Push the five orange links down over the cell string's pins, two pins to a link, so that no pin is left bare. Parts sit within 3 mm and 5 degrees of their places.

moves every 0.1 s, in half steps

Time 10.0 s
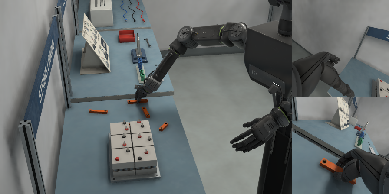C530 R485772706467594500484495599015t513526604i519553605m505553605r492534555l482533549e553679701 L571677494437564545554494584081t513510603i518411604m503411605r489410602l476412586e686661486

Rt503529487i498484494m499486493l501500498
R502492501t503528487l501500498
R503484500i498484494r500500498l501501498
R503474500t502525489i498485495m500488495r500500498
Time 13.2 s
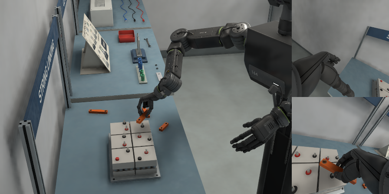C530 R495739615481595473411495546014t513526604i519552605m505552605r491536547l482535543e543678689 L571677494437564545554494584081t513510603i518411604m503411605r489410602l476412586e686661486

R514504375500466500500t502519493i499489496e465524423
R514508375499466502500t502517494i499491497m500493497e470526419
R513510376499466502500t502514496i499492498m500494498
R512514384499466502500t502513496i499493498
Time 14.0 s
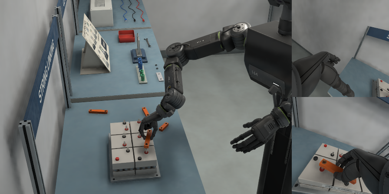C530 R499743581491595469401496516015t513525604i520552606m505552605r491536547l482535543e536686665 L571677493437564545554494584081t513510603i518411604m503411605r489410602l476412586e686660486

Rt501510497i499495498m500496499
hold
Rt501509498
Rt501511497i499494498m500495498
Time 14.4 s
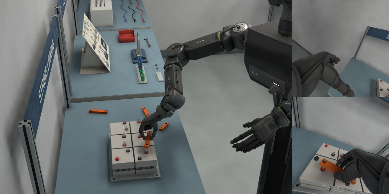C530 R499743580491594468401496516015t513525604i520552605m505552605r491536547l482535543e536686664 L571677494437564545554494584081t513510603i518411604m503411605r489410602l476412586e686660486

Rt502515495i499492497m500493497
R502500504t502516495
Ri499491497
Rt502517495m499492497
R500498503t502517494
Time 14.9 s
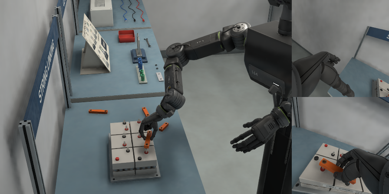C530 R499744581491594468401496516014t513525604i520552605m505552605r491536547l482535543e536687664 L571677493437564545554494584081t513510603i518411604m503411605r489410602l476412586e686660486

R500498503
Rt502516495m500493497
Rt502515495
R500502503503500500500t502514496i499492498
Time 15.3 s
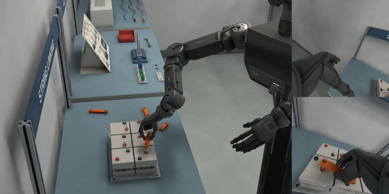C530 R499744581491594468401496516014t513525604i520552605m505552605r491536547l482535543e536686665 L571677493437564545554494584081t513510603i518411604m503411605r489410602l476412586e686660486

R499510504504500498500t501513496m500494497
R497514503505500497500i499493498
R500516503t501511497i499494498m499495498
R500516503t501510497m499496498
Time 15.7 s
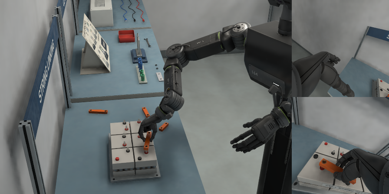C530 R498746581492595471401497516015t513525604i520552605m505552605r491536547l482535543e536687663 L571677493437564545554494584081t513510603i518411604m503411605r489410602l476412586e686660486

R500518503t501509498i499495499m499496499e499502492
R500520503
R500520503t501511497i499494498
R503518503t501509497i499495498
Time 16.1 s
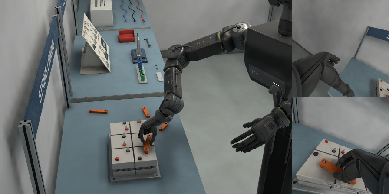C530 R498750581492595471401497516015t513524605i520552605m505552605r491536547l482535543e536688663 L571677493437564545554494584081t513510603i518411604m503411605r489410602l476412586e686660486

R503514503t501507498i499496499m500498499
Rt501506499i499497499r500500501
Rt501510497i499495498m500496498l500500501
Rt501515495i499491497m500493497
Rt501517495i499490497m500492497
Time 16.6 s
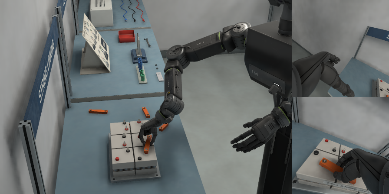C530 R499751581492595471401497516014t514526604i520552605m505552605r491536548l482535544e536689662 L571677493437564545554494584081t513510603i518411604m503411605r489410602l476412586e686660486

Rt501522492i498488496m500490496r500500499l500500499
Rt502523491i498487495m499489495
Rt501512496i499493498m499494498
Rt500499500i501500500m499500500r500500501l500500501
R500502503t500499500i500501500m500501500r500500501
Rt500498500i500502500m501502500
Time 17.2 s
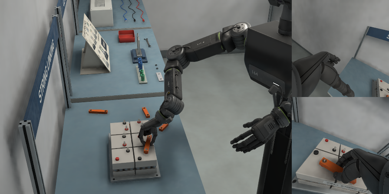C530 R498751581492595471401497516017t514524604i521553605m505553605r491536548l481535544e536689662 L571677493437564545554494584081t513510603i518411604m503411605r489410602l476412586e686660486

R502498501t500498500i499502500m501502500
R502492501t500498500i500503500m500503500
R503480503t500495500i500506500m500505500r500499502l500500501
R502466504t499496500m500505500r500499504l501498503
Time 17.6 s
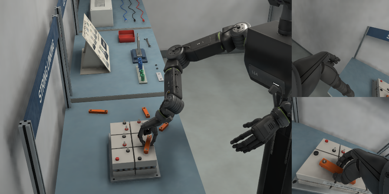C530 R499749581492595471401497516025t514520604i520558605m505558605r492535550l481535545e536688663 L571677493437564545554494584081t513510603i518411604m503411605r489410602l476412586e686660486

R506456518500502500500t499496500i500505500m500505500r500500503
R514456543500506500500t499496500i500504500m500505500r500501503l500500502
R525462571500510500500r500500502l500500501
R534470597502514501500l500500501e515474579
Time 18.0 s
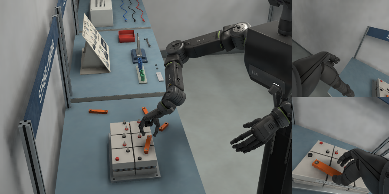C530 R501742589491595471402497520034t513516604i520563605m505563605r492535553l482533548e536685669 L571677493437564545554494584081t513510603i518411604m503411605r489410602l476412586e686660486

R539480614502518501500l500500501e522470590
R543488622503520500500r500500501l501500501
R541496624501522498500l501500501
R543504622501522498500r500499501
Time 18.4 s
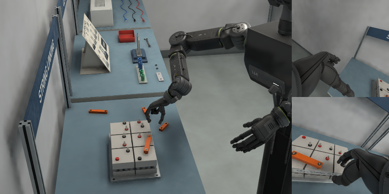C530 R508740609487595473405496531035t513515604i520563605m505563605r492535554l482533549e541680685 L571677494437564545554494584081t513510603i518411604m503411605r489410602l476412586e686661486

R543514622500520500500l500500501
R543524622502520501500
R541538618502520501500r500499501
R540552610503522500500
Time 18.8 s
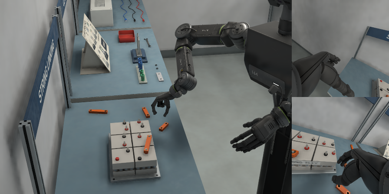C530 R514745630483595475410495543035t513515604i520563605m505564605r492534555l482533550e550676699 L571677494437564545554494584081t513510603i518411604m503411605r489410602l476412586e686661486

R534570595503522500500
R528584577503520500500
R520588555500516500500
R512580533500512500500e495530483
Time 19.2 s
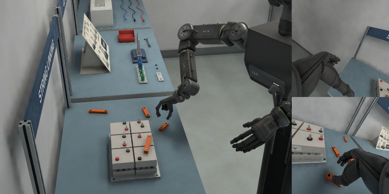C530 R518759643481596478415495552035t513515604i520563605m505564605r492533556l482533550e554677703 L571677494437564545554494584081t513510603i518411604m503411605r489410602l476412586e686661486

R507560516
R503532505
hold
hold
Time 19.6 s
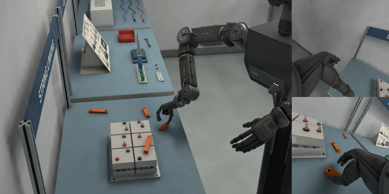C530 R519765644480596478416495554035t513515604i520563605m505564605r492533556l482533550e553680701 L571677494437564545554494584081t513510603i518411604m503411605r489410602l476412586e686661486

hold
hold
R500512500
R500526500t500502500i500499500m500498500
R500534500t500507499i499496499m500497499r500500499
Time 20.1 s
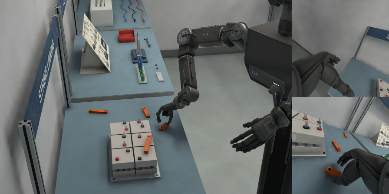C530 R519768644480596479416495554034t513516604i520562605m505563605r492533556l482533550e553681700 L571677494437564545554494584081t513510603i518411604m503411605r489410602l476412586e686661486

R502532501t500502500i500497500m500499500r500501500
R502524501t500505500i500495500m500494500
R502516501m500491501
R502508501i500495500m500496500
